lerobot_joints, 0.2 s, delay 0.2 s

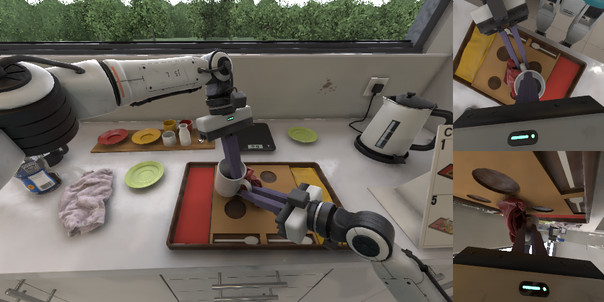R joints -3 30 -12 133 48 -51 165, 457 -82 75, 65 67 -35, -72 70 0, 14. L joints 103 -1 -106 51 -50 90 81, 484 -48 122, -30 -18 -94, -53 85 0, 0. Torso joints 336. Base. Head -3 39. Camera 156 -4 466, 78 -4 -63, -5 -100 0
{"right_j1.pos": -3.4, "right_j2.pos": 30.0, "right_j3.pos": -12.2, "right_j4.pos": 133.4, "right_j5.pos": 48.3, "right_j6.pos": -50.6, "right_j7.pos": 165.1, "right_grip.pos": 11, "left_j1.pos": 103.4, "left_j2.pos": -1.0, "left_j3.pos": -105.7, "left_j4.pos": 51.4, "left_j5.pos": -49.5, "left_j6.pos": 89.5, "left_j7.pos": 81.4, "left_grip.pos": 0, "t1.pos": 335.6, "forward.pos": 0.0, "left.pos": 0.0, "turn_left.pos": 0.0, "pan.pos": -3.0, "tilt.pos": 39.0}

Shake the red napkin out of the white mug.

{"right_j1.pos": -2.3, "right_j2.pos": 29.4, "right_j3.pos": -13.0, "right_j4.pos": 132.9, "right_j5.pos": 46.9, "right_j6.pos": -52.2, "right_j7.pos": 166.1, "right_grip.pos": 0, "left_j1.pos": 103.2, "left_j2.pos": -1.2, "left_j3.pos": -105.0, "left_j4.pos": 50.9, "left_j5.pos": -48.4, "left_j6.pos": 90.1, "left_j7.pos": 81.0, "left_grip.pos": 0, "t1.pos": 335.7, "forward.pos": -0.1, "left.pos": 0.1, "turn_left.pos": 0.0, "pan.pos": -3.1, "tilt.pos": 39.0}
